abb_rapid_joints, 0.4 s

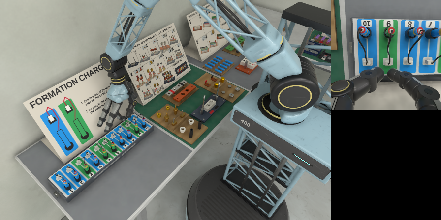R joints 58 46 -7 105 19 39 -83, 367 -529 84, 4 18 -98, 100 8 6, 4, tips 0 -15 176, 30 125 157, 0 13 178, -30 122 160. Torso joints 580. Base. Camera 779 184 915, -48 -52 -70, -74 67 1
MoveAbsJ [58.0,45.8,-6.5,105.3,18.7,38.7,-83.1], vmax, fine, tool0;
g_MoveTo 4.4;
Set_thumb [0.0,-15.1,176.0];
Set_index [30.3,124.6,156.7];
Set_middle [0.0,12.6,177.9];
Set_ring [-30.3,121.5,159.9];
Set_torso [579.6];
Set_base [0.0,0.0,0.0];

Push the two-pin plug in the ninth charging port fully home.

MoveAbsJ [57.4,46.0,-6.1,106.1,19.0,37.5,-82.7], vmax, fine, tool0;
g_MoveTo 4.6;
Set_thumb [0.0,-14.5,175.7];
Set_index [30.3,124.7,157.3];
Set_middle [0.0,13.0,178.0];
Set_ring [-30.3,125.3,156.1];
Set_base [0.2,0.0,0.0];
